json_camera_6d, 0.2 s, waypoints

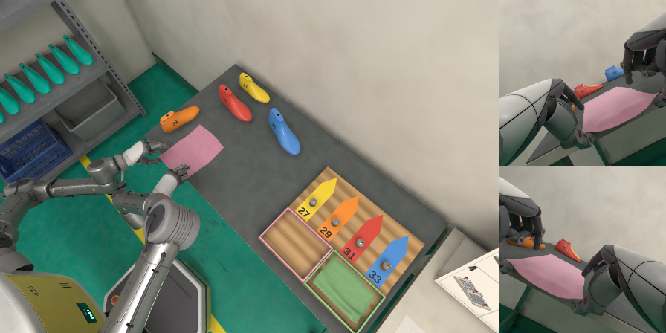R -263 33 1052, 37 -20 91, 52 -77 -38, 33, tips 13 16 134, 16 85 135, 7 47 80, -11 43 71. L -356 -52 1096, 61 2 79, -52 77 38, 34, tips 13 -16 134, 16 -85 135, 7 -47 80, -11 -44 71. Base. Camera 978, -7 -40 -91
{"right": {"position": [-0.263, 0.033, 1.052], "rotation": [-0.772, -0.609, 0.180, 0.518, -0.767, -0.378], "gripper": 0.033, "thumb": [0.013, 0.016, 0.134], "index": [0.016, 0.085, 0.135], "middle": [0.007, 0.047, 0.080], "ring": [-0.011, 0.043, 0.071]}, "left": {"position": [-0.356, -0.052, 1.096], "rotation": [0.601, 0.641, -0.477, -0.518, 0.767, 0.379], "gripper": 0.034, "thumb": [0.013, -0.016, 0.134], "index": [0.016, -0.085, 0.135], "middle": [0.007, -0.047, 0.080], "ring": [-0.011, -0.044, 0.071]}, "base": [0.000, 0.000, 0.000]}

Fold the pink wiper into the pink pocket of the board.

{"right": {"position": [-0.265, 0.035, 1.053], "rotation": [-0.772, -0.610, 0.180, 0.518, -0.767, -0.379], "gripper": 0.029, "thumb": [0.013, 0.019, 0.134], "index": [0.016, 0.080, 0.135], "middle": [0.007, 0.047, 0.080], "ring": [-0.011, 0.043, 0.072]}, "left": {"position": [-0.358, -0.049, 1.097], "rotation": [0.601, 0.641, -0.477, -0.518, 0.767, 0.379], "gripper": 0.029, "thumb": [0.014, -0.018, 0.134], "index": [0.016, -0.079, 0.136], "middle": [0.007, -0.047, 0.081], "ring": [-0.011, -0.043, 0.072]}, "base": [0.000, 0.000, 0.000]}
